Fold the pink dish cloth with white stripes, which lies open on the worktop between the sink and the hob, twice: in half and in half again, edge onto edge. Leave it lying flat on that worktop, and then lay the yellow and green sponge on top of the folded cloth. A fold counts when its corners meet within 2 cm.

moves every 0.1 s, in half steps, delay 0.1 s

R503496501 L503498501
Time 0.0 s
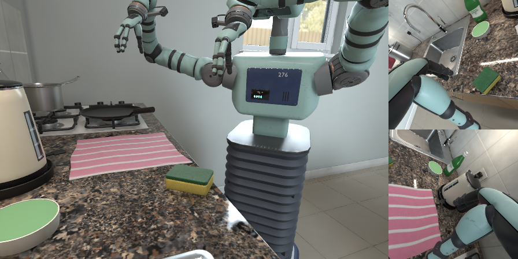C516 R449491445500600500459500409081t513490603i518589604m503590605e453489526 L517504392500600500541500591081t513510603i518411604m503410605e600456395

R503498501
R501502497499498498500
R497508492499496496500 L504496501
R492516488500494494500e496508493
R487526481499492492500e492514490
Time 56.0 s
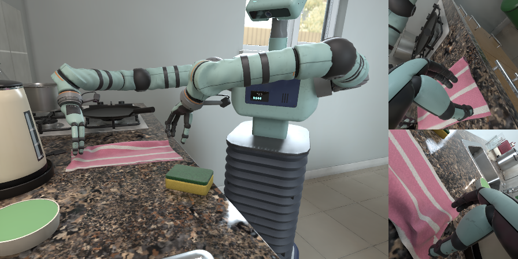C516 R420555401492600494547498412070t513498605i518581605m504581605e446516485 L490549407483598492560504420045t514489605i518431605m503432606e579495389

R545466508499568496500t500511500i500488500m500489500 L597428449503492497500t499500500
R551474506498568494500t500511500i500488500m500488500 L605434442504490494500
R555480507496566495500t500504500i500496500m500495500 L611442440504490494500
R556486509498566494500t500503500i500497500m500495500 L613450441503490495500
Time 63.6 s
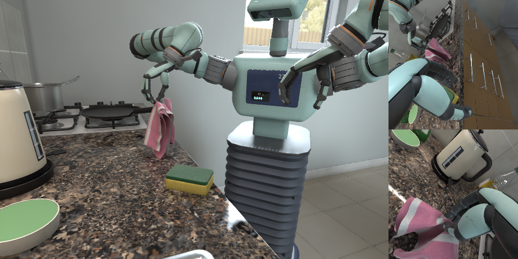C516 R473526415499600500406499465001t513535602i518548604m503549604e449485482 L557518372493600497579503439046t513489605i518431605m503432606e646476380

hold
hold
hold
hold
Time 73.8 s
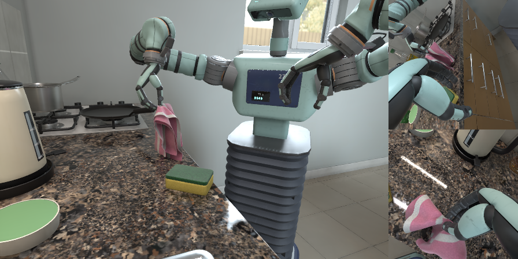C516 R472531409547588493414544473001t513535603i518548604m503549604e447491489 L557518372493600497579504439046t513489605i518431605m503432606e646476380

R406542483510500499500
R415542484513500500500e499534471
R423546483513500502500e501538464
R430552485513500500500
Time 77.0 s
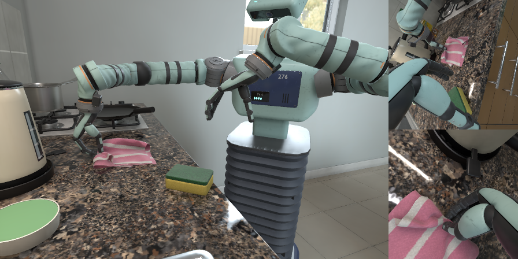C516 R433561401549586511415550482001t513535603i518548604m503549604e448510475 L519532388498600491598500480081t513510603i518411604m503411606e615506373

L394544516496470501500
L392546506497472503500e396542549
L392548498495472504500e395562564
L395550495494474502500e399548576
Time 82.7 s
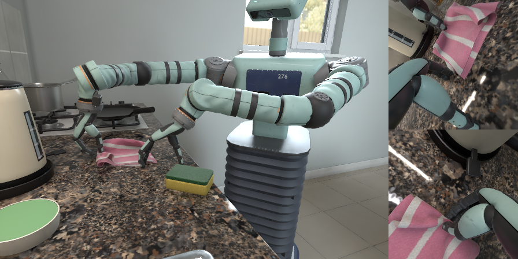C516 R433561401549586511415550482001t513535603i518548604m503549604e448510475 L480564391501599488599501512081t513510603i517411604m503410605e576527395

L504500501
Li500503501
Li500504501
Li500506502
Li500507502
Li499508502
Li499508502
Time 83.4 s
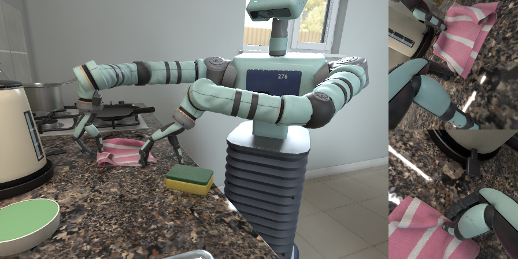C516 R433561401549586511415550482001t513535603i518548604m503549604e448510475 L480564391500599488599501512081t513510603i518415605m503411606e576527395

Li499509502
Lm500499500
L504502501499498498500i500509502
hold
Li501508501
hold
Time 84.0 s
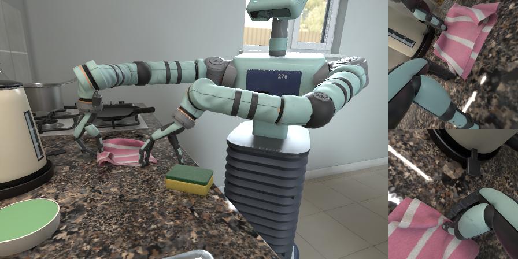C516 R433561401549586511415550482001t513535603i518548604m503549604e448510475 L480563391500599487599502513081t513510603i517419606m503410606e576527395

Li501507501
hold
hold
hold
Li501507501
hold
hold
L504502501
hold
hold
hold
hold
hold
Li501507501
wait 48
L504500501i500506501
L504492501
L506482500499502498500i500506501
L510478505495508497500
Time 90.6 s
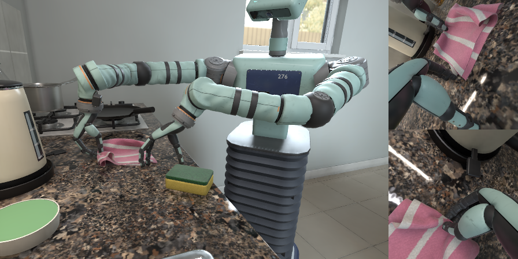C516 R433561401549586511415550482001t513535603i518548604m503549604e448510475 L480563391501599488599501513081t513510603i518424607m503410606e576526395

L515480514488514496500i500490499
L520484527486516496500i500486498
L522490535486518496500i500488497
L516496530488518496500
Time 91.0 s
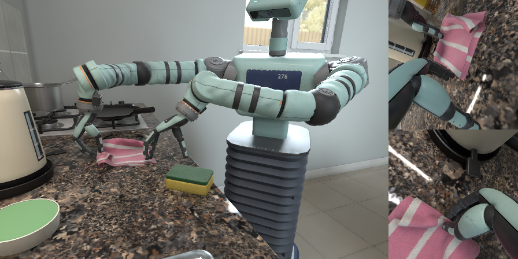C516 R433561401549586511415550482001t513535603i518548604m503549604e448510475 L483559395501598479600499502081t513510603i518415606m503410606e578524393

L509502522488516496500
L506502511493510498500
hold
hold
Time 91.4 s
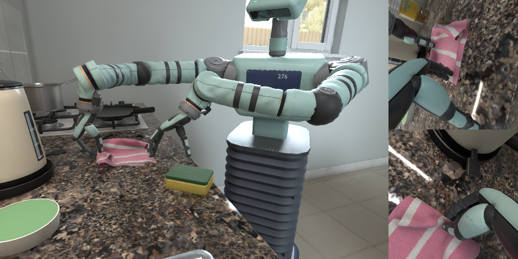C516 R433561401549586511415550482001t513535603i518548604m503549604e448510475 L484560398501596472600497493081t513510603i518411604m503410606e578524392

hold
hold
L505496503
L505494503
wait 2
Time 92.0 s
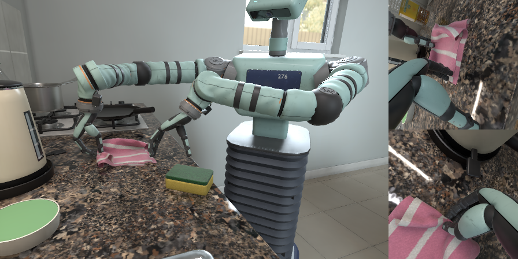C516 R433561401549586511415550482001t513535603i518548604m503549604e448510475 L484560398501596472600497493081t513510603i518411604m503410606e579524392

hold
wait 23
L502506499
L500516500
L501514502
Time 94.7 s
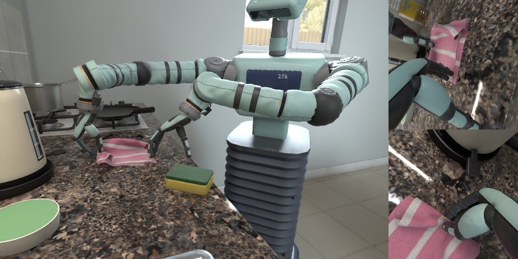C516 R433561401549586511415550482001t513535603i518548604m503549604e448510475 L484561398501596472600497493081t513510603i518411604m503410606e579524392

L503508501
L502504506
L502500512
L502498518
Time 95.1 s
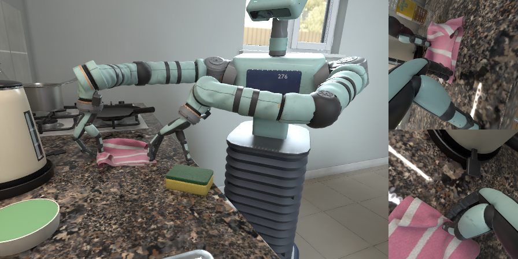C516 R433561401549586511415550482001t513535603i518548604m503549604e448510475 L484563399501596472600497493081t513510603i517411604m503410606e578526393

L501498523
L500498525i501500500m501500499
L500498525
L501498516
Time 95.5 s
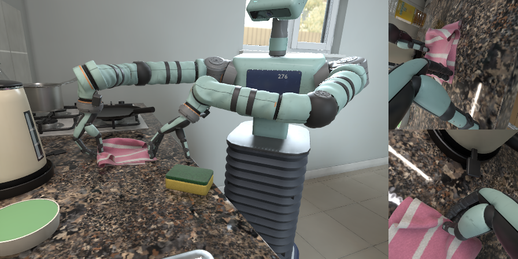C516 R433561401549586511415550482001t513535603i518548604m503549604e448510475 L483563404501596472600497493081t513510603i517411604m503410605e577526394

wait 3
Li501501500
Li501502500
Li501503500
Li500504501m499500501
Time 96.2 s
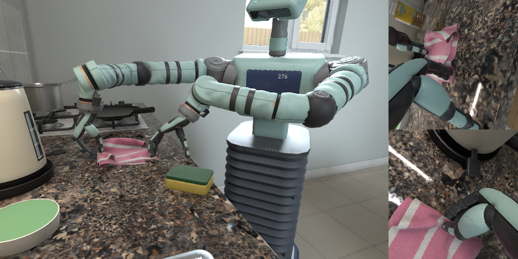C516 R433561401549586511415550482001t513535603i518548604m503549604e448510475 L483563405501596472600497493081t513511603i518411604m504410605e577526395

Li500505502
Li500507502
Li500508502
Li500508502
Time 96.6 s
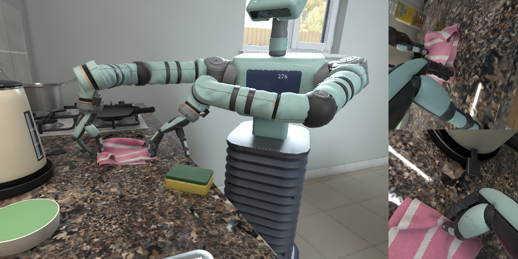C516 R433561401549586511415550482001t513535603i518548604m503549604e448510475 L483563405500596472600497493081t513511603i518415605m503410606e577526395

L504498499499500498500i500508502
Li500507502
Li500507501
hold
hold
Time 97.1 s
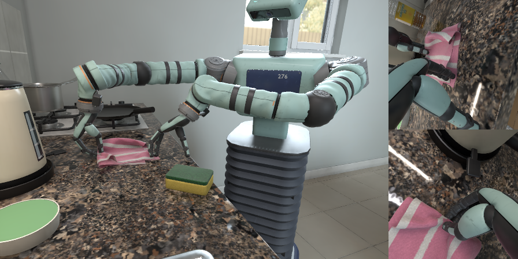C516 R433561401549586511415550482001t513535603i518548604m503549604e448510475 L483563405501596472600497492081t513510603i517420606m503410606e577526395

hold
Li501503501
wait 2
L503502501
Li501502500
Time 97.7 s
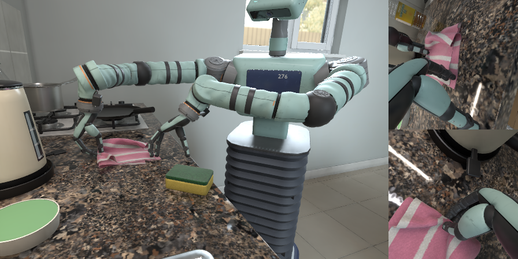C516 R433561401549586511415550482001t513535603i518548604m503549604e448510475 L483563405501596472600497492081t513510603i517422607m503410606e577526394

hold
Li502501500
Li502500500
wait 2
L503502508
L501502515
L498502520
L497502522
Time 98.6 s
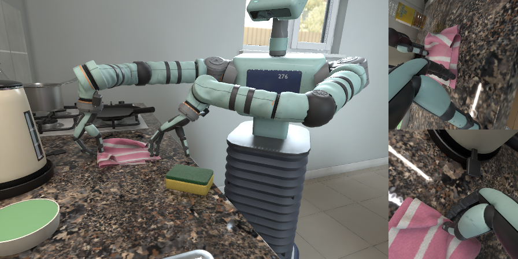C516 R433561401549586511415550482001t513535603i518548604m503549604e448510475 L483563406500596472600497493081t513510603i517421606m503410606e576526395

L497502522
L496502520
L498502513
hold
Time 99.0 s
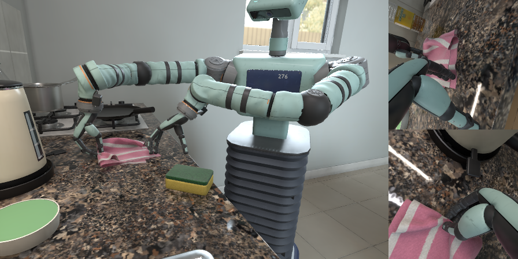C516 R433561401549586511415550482001t513535603i518548604m503549604e448510475 L481563410500596472600497493081t513510603i517421606m503410606e574525397

hold
hold
Li502501500
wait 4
Li503502501
hold
hold
Li502503501
L503502501
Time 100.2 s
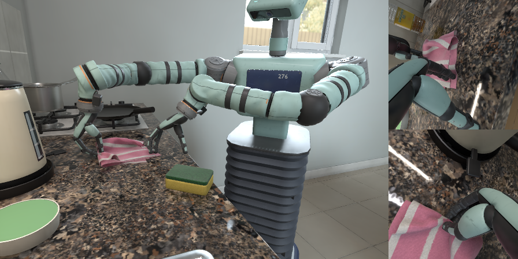C516 R433561401549587511415550482001t513535603i518548604m503549604e448510475 L481563411500596472600498493081t513510603i518421607m503410606e574525397

Li502502500
hold
Li502501500
Li502500500
hold
Li502501500
hold
hold
hold
Li501502501
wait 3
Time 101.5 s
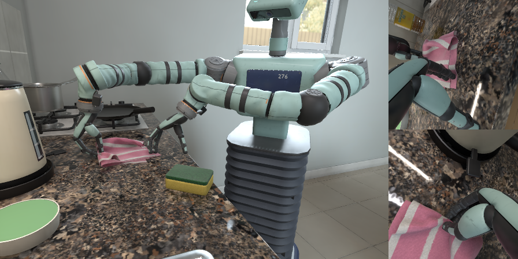C516 R433561401549587511415550482001t513535603i518548604m503549604e448510475 L481563411500596472600497493081t513510603i517421606m503410606e574525397

L500502500491500499500e493504511
L496502499485500499500i502501500
L491502497483500499500i501500500
L487502494485500501500
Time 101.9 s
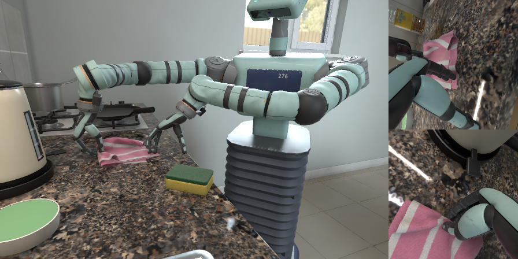C516 R434561401549587511415550482001t513535603i518548604m503549604e448510475 L480562411500594466600497493081t513510603i518422607m503410606e573525399

L486502490i501498500
L485502488
Li501498499
L499502498
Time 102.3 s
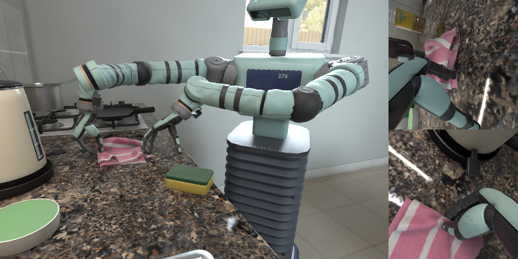C516 R433561401549586511415550482001t513535603i518548604m503549604e448510475 L477562409499592461600498493081t513510603i518421607m503410606e571524401

Li500498499
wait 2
Li501500500
L502500499499500498500
Li501501501
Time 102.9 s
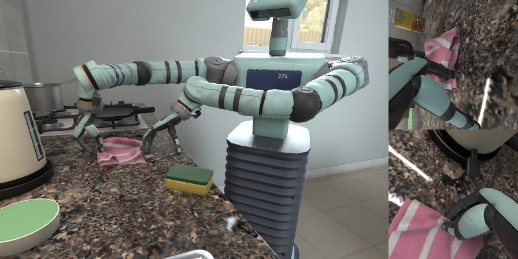C516 R433561401549586511415550482001t513535603i518548604m503549604e448510475 L477563409499592461600498493081t513510603i517420606m503410606e570524401

Li501502501
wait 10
Li500501500
hold
hold
hold
hold
Li501502501
hold
hold
Li501501500
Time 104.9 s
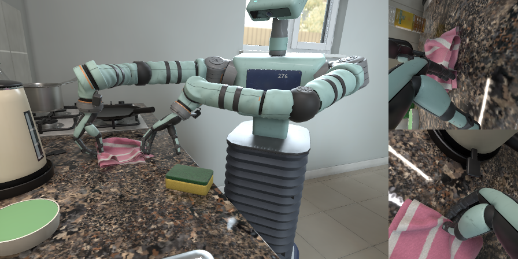C516 R433561401549587511415550482001t513535603i518548604m503549604e448510475 L476563409499592461600498493081t513510603i517421607m503410606e570524401

L507500502
L512500504i501500500
L517500507i501500500
L520500508504500499500
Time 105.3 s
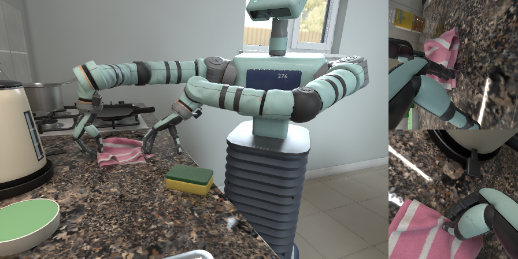C516 R433561401549586511415550482001t513535603i518548604m503549604e448510475 L478563409500592461600497493081t513510603i517419606m503410606e571524401

L520498510508500497500i502501500
L520498508509500497500
L515498506508500497500
Li501502500
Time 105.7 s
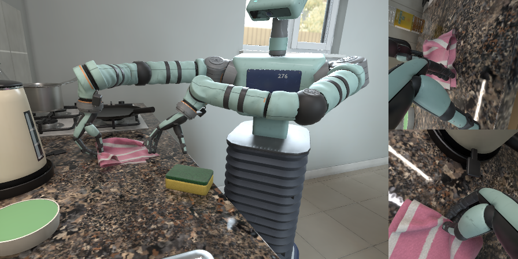C516 R433561401549586511415550482001t513535603i518548604m503549604e448510475 L481563411500594466600497493081t513510603i518418606m503410606e573525398

L505500503502500499500i501503501
hold
hold
Li500504501
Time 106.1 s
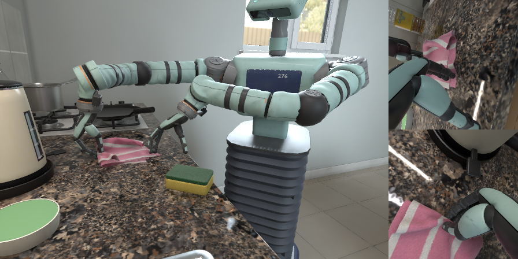C516 R433561401549586511415550482001t513535603i518548604m503549604e448510475 L481563411500594467600497493081t513510603i518418606m503410606e574526398

Rt501508497i499493498
Rt500502499i499498499m500501500 Li500503500
Rt500492501i500505501m500505501
Rt500488502i500508501m500508501
Rt500488502i500509501
Rt500493501i500505500
hold
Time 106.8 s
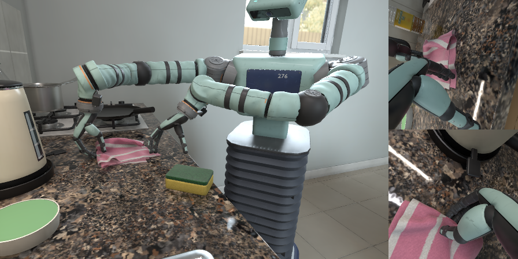C516 R433561401549586511415550482017t513525604i518554605m503555605e448510475 L481563411500594467600497493081t513510603i517419606m503410606e574526398

Li501503501
hold
Li501504501
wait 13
Li501503500
hold
hold
Li501502501
hold
Li501503501
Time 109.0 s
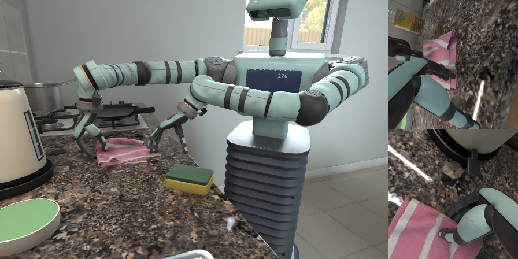C516 R433561401549586511415550482021t513523605i518556605m503557606e448510475 L481563411500594467600497493081t513510603i517420606m503410606e574526398

hold
hold
Li501502500
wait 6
Li500502501
hold
hold
hold
Li501501500
hold
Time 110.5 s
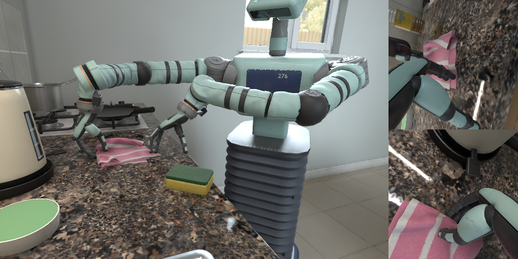C516 R433561401549586511415550482021t513523605i518556605m503557606e448510475 L481563411500594467600497493081t513510603i517420607m503410606e574526398

Li501500500
Li501499500
hold
Li501499499
Li501499499
hold
Li501499500
hold
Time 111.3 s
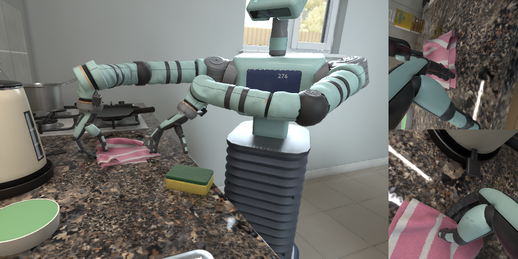C516 R433561401549586511415550482021t513523605i518556605m503557606e448510475 L481563411500594467600497493081t513510603i518419605m503410606e574526398

Li501501500
hold
Li501502501
Li501503501
hold
Li501503501
hold
Li501503501
hold
hold
Li501502500
hold
Li501501500
hold
hold
hold
hold
hold
hold
hold
Li500502500
hold
hold
hold
Li501503501
hold
Li501504501
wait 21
L503498501
R500488500 L503486501
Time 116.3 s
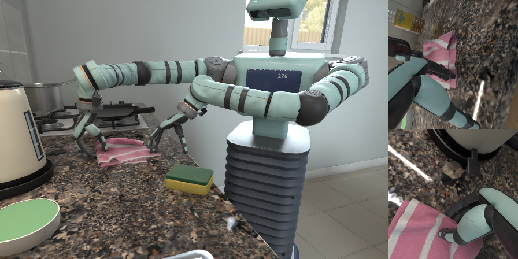C516 R433561401549586511415550482021t513523605i518556605m503557606e448510475 L481563411500594467600497493081t513510603i517420606m503410606e574526398

R496480499500498500500 L504472501502504499500
R496468499499494503500 L509452497504508499500i500494499
R501454497498490507500 L518438492508512499500t500497501i500493499m500503500
R516444499496474514500 L542440480508516499500i500493499
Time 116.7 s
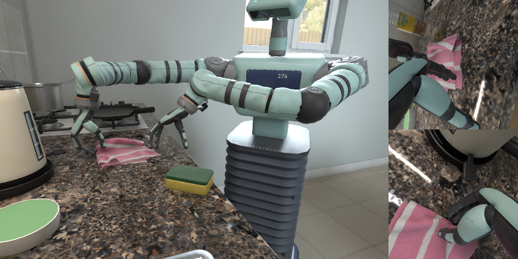C516 R432557401548587511416550480021t513523605i518556605m503557606e448508474 L482557411500595468599497490081t513510603i518422607m503410606e574523396

R534442499494458521500t500499500i500501500 L565446466508516499500t500493501i500501499
R551450500493452523500 L575452460511514501500t500494501m500504500
R563466500493452523500i500501500m500501500 L579456457510514499500t500494501i500506500m500507500
R570484500493452523500t500499500 L579460457508514499500t500495500i500504500m500511500
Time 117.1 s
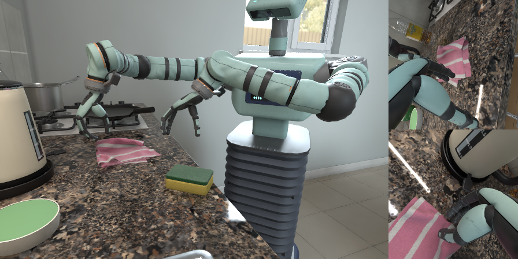C516 R438547401531593518418536455022t513522605i518557605m503557606e447504478 L494546405496597475598499478076t513504605i518419606m503414606e585520386

R572496501492452521500t500498500i500501500m500502500 L579462459508514499500t500493500i500507500m500511500
R574502501492452521500 L582464460510516499500t500490500i500509500m500511500
R574504501493452523500i500502500 L584466460509516497500t500490500i500506500m500506500
R572506501493452523500t500499500 L582468460509514497500t500490500i500508500m500505500
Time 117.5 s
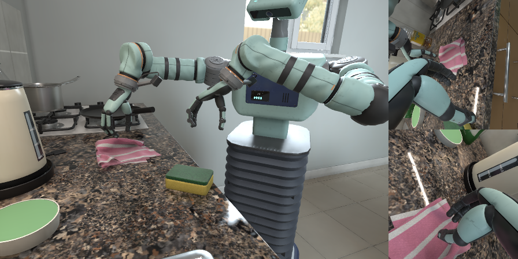C516 R452546401506598520435519426025t513521605i518558605m503558606e446504482 L511537396493598482594501467058t513497605i518426605m503426606e601520378

R568514503495452523500 L575472465510514499500t500490500i500506500m500507500
R550526505495452523500 L562476471510516499500t500491500i500511500m500512500
R531534504492452521500 L547480478508514499500t500499500i500502500m500502500
R516532503492452521500 L526488489506508498500t500493499i500506499m500503499
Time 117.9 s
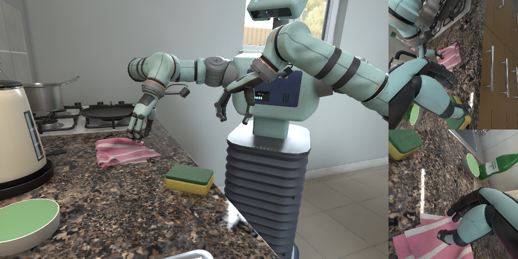C516 R465549401481597512465505407027t513520605i518559605m503559606e446508483 L526532388492599490590503456038t513485605i518435606m503435606e615519374

R508524504492454521500 Lt500497500i500504500m500504500
R502512506496472514500 Lt500496499i500504499m500504499
R501500504 L503498501500500500500t500491498i499507499m501505499
Lt500499500i500501500m500501500
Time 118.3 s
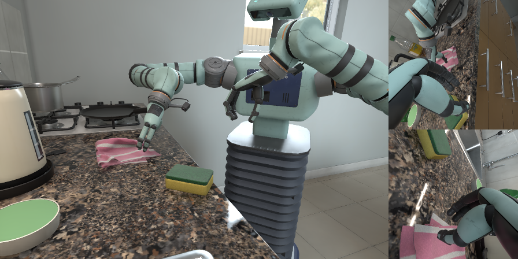C516 R466555401465594500495498400027t513520605i518559605m503559606e445512489 L529530387492599492588503453028t513481605i518441605m503440605e618519373

Lt500494499i500503500m500502500
Lt500504501i500497501m500500501
hold
hold
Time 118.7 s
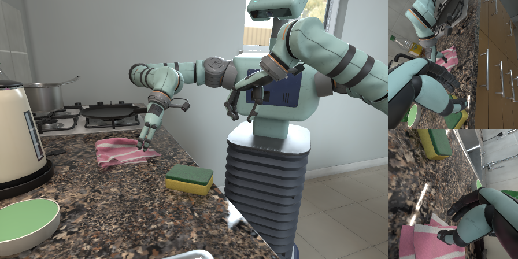C516 R467555401465594500495498400027t513520605i518559605m503559606e445512489 L530530387492599492588504453023t513477604i518443605m503442605e618519373

L501498504
hold
L503498501
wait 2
R501500508498486501500t500498500i500501500m500502500
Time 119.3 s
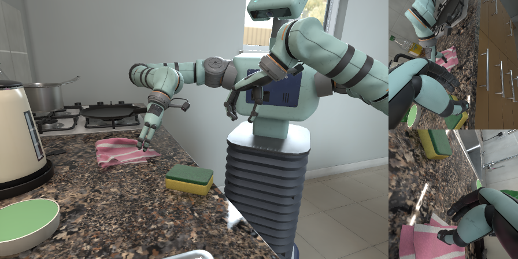C516 R467555401465594500495498400027t513520605i518559605m503559606e445512489 L529531387492599492588504453026t513480604i517441606m504441606e618519373

R499502515497472503500t500497500i500502500m500503500
R496506525497468503500i500502500
R494510532499468503500t500498500i500502500
R492508532499468503500t500498500i500502500m500502500
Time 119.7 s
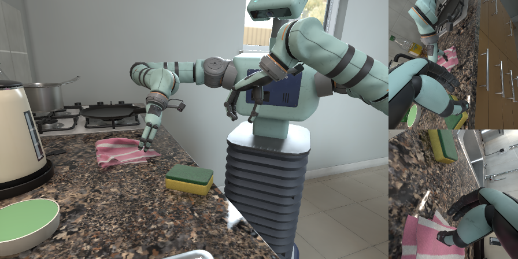C516 R466556403465593492512496401031t513518605i518561605m503561606e445510496 L529531387492599492588504453026t513480604i517441606m504441606e618519373

R494506527499468503500t500498500i500502500
R498504520497468503500t500497500i500502500m500503500
R497502511497470503500t500498500
R500500506498482501500i500501500
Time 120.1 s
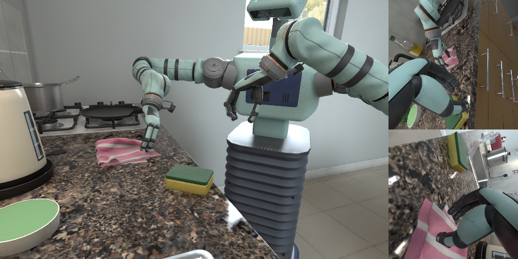C516 R464558409465592482536495407035t513516605i518563605m503563606e445505506 L529531387492599492588504453026t513480604i517441606m504441606e618519373

R501498504500494500500
R503496501
hold
R503498501
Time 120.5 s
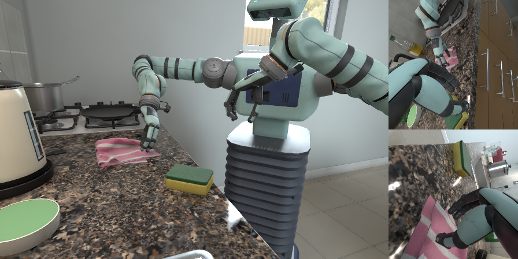C516 R464559409467592479543495410037t512515605i518564605m503565606e445504507 L529531387492599492588504453026t513480604i517441606m504441606e618519373

R503508501
R502516499
R502516499
R503512501
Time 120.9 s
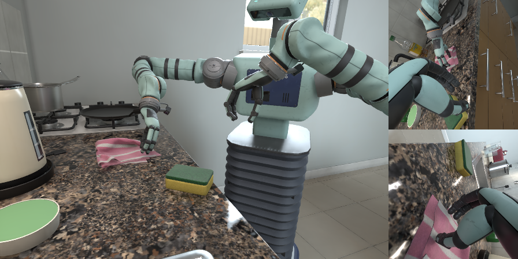C516 R464561409467592479543495410037t512515605i518564605m503565606e445505507 L529531387492599492588504453026t513480604i517441606m504441606e618519373

R503506501
R503504501
R503504501
Rt502503500i500498500m500497499
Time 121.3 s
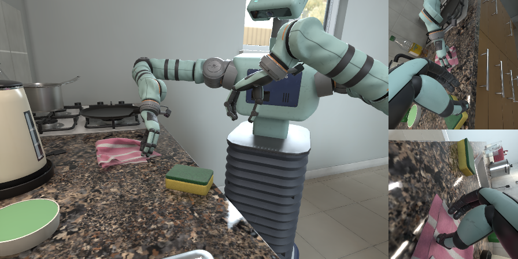C516 R464563409466592479543495410037t511515604i518564605m503565606e445506507 L530531387492599492588504453026t513480604i517441606m504441606e618519374

Rt502504500m501498499
R501504502t503510498i500494499m501496499
R499504504t503516497i500491498m500495499
Ri500491498
